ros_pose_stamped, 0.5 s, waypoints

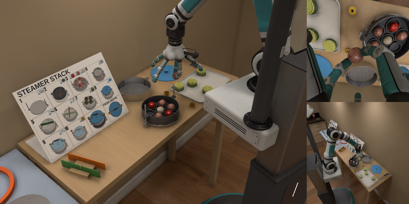R 451 131 1044, 0 0 -100, 49 87 0, 158, tips 0 -119 127, 20 -7 148, 69 94 130, -67 93 131, -21 -6 147. Base. Camera -522 874 1763, 68 -44 -58, -55 -83 -2
pose: {position: {x: 0.4511, y: 0.1311, z: 1.0443}, orientation: {x: 0.253, y: 0.967, z: -0.002, w: 0.002}}
gripper: {position: 0.1581}
thumb: {thumb_x: 0.0000, thumb_y: -0.1185, thumb_z: 0.1268}
index: {index_x: 0.0204, index_y: -0.0067, index_z: 0.1476}
middle: {middle_x: 0.0688, middle_y: 0.0942, middle_z: 0.1297}
ring: {ring_x: -0.0674, ring_y: 0.0927, ring_z: 0.1310}
little: {little_x: -0.0205, little_y: -0.0062, little_z: 0.1473}
base: {forward: 0.0000, left: 0.0000, turn_left: 0.000}

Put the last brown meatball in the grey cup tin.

pose: {position: {x: 0.4369, y: 0.2273, z: 1.0340}, orientation: {x: 0.182, y: 0.983, z: 0.001, w: -0.001}}
thumb: {thumb_x: 0.0000, thumb_y: -0.1185, thumb_z: 0.1274}
index: {index_x: 0.0088, index_y: -0.0061, index_z: 0.1426}
middle: {middle_x: 0.0678, middle_y: 0.0934, middle_z: 0.1301}
ring: {ring_x: -0.0689, ring_y: 0.0940, ring_z: 0.1295}
little: {little_x: -0.0087, little_y: -0.0052, little_z: 0.1422}
base: {forward: 0.0006, left: -0.0005, turn_left: 0.000}
